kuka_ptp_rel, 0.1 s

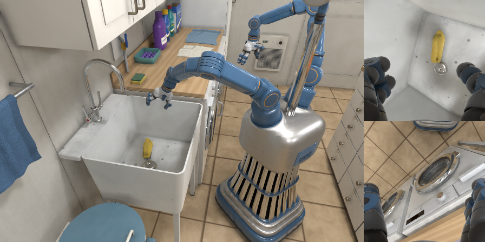R joints -22 15 -1 110 -21 63 -58, 398 -99 1041, 0 0 -100, 0 100 0, 115, tips 0 -72 116, 15 70 117, -15 70 117. L joints 77 35 54 104 92 -42 -92, 452 532 900, 35 33 -88, -36 -82 -45, 84, tips 0 54 116, 15 -53 117, -15 -53 117. Torso joints 127. Camera -598 1019 1650, 68 -42 -61, -53 -85 -1

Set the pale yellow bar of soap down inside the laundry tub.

L: PTP_REL {A1 -2.81, A2 -0.04, A3 0.81, A4 -2.19, A5 4.11, A6 -4.37, A7 -0.18}
L: GRIP(82.3)
